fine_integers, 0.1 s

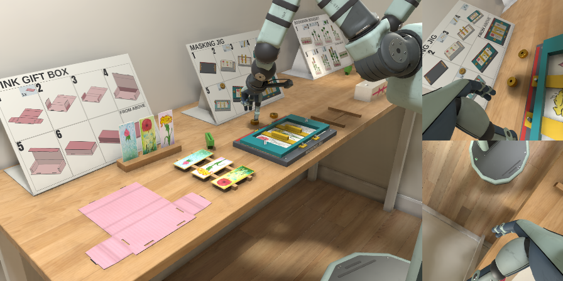R 339 -272 121, 0 -93 -37, 0 37 -93, 81, tips 12 -10 103, 20 89 104, 5 90 105, -8 34 55. L 402 368 83, 5 0 -100, -97 22 -4, 66, tips 12 0 104, 20 -79 106, 5 -79 105, -8 -34 56. Base. Camera -576 1011 531, 81 -41 -43, -45 -89 0
33921,-27244,12122,-34,-26014,17564,8060,1225,-1048,10323,1982,8940,10420,529,8951,10544,-830,3359,5549,40185,36800,8276,-19340,24301,-441,6640,1243,20,10438,2005,-7896,10555,485,-7864,10491,-815,-3377,5565,0,0,0

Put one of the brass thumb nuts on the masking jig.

33922,-27259,12114,-34,-26016,17552,8010,1230,-1053,10344,1976,8955,10412,523,8928,10530,-832,3350,5589,42783,35635,8075,-22730,21187,-228,6665,1299,90,10437,2007,-7889,10555,484,-7858,10488,-815,-3377,5575,-5,10,1
